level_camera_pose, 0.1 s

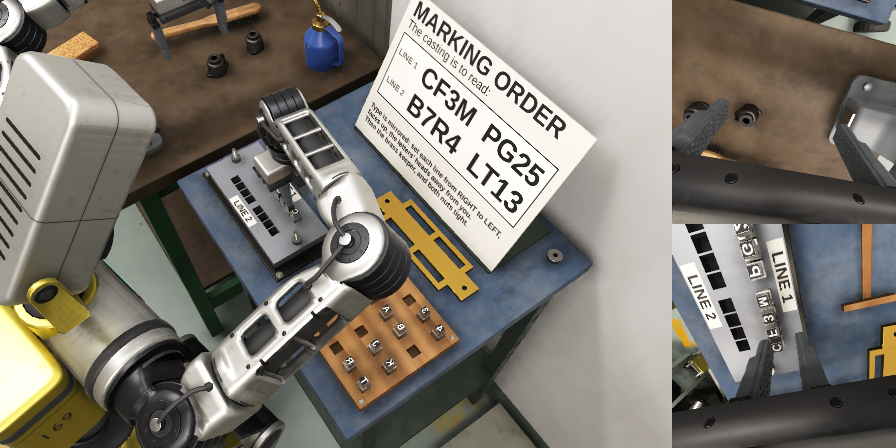R -86 839 591, 0 100 0, 83 0 56, 25. L -283 749 890, 0 100 0, -83 0 -56, 110. Base. Camera 912, -2 85 53, 100 2 0
R478710398500600500583500556025 L429687473500600500417500444110 B500500500

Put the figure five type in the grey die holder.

R487710387500600500583500556025
